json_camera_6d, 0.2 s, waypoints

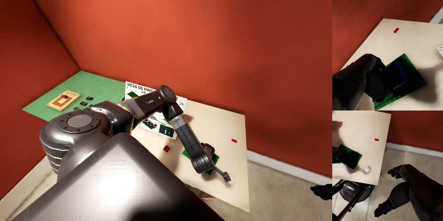R 471 275 315, -59 67 45, 47 -18 87, 96, tips 15 -12 123, 21 106 124, 4 106 125, -13 107 122, -28 104 102. L 221 266 635, 0 61 79, -63 61 -47, 4, tips 17 -33 106, 18 -60 107, 6 -43 74, -10 -40 66, -21 -39 60. Base. Head 40 52. Camera 723, 0 -62 -79
{"right": {"position": [0.471, 0.275, 0.315], "rotation": [-0.660, -0.722, 0.206, 0.465, -0.178, 0.867], "gripper": 0.096, "thumb": [0.015, -0.012, 0.123], "index": [0.021, 0.106, 0.124], "middle": [0.004, 0.106, 0.125], "ring": [-0.013, 0.107, 0.122], "little": [-0.028, 0.104, 0.102]}, "left": {"position": [0.221, 0.266, 0.635], "rotation": [0.773, 0.501, -0.390, -0.635, 0.612, -0.472], "gripper": 0.004, "thumb": [0.017, -0.033, 0.106], "index": [0.018, -0.060, 0.107], "middle": [0.006, -0.043, 0.074], "ring": [-0.010, -0.040, 0.066], "little": [-0.021, -0.039, 0.060]}, "base": [0.000, 0.000, 0.000], "head": [0.697, 0.908]}

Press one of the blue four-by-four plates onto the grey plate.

{"right": {"position": [0.471, 0.275, 0.314], "rotation": [-0.662, -0.721, 0.204, 0.466, -0.182, 0.866], "gripper": 0.096, "thumb": [0.015, -0.012, 0.123], "index": [0.021, 0.106, 0.124], "middle": [0.004, 0.106, 0.125], "ring": [-0.013, 0.107, 0.122], "little": [-0.028, 0.104, 0.102]}, "left": {"position": [0.220, 0.273, 0.644], "rotation": [0.772, 0.503, -0.388, -0.635, 0.601, -0.485], "gripper": 0.005, "thumb": [0.018, -0.032, 0.106], "index": [0.017, -0.061, 0.108], "middle": [0.007, -0.043, 0.074], "ring": [-0.010, -0.040, 0.066], "little": [-0.021, -0.039, 0.060]}, "base": [0.000, -0.001, 0.001], "head": [0.696, 0.908]}
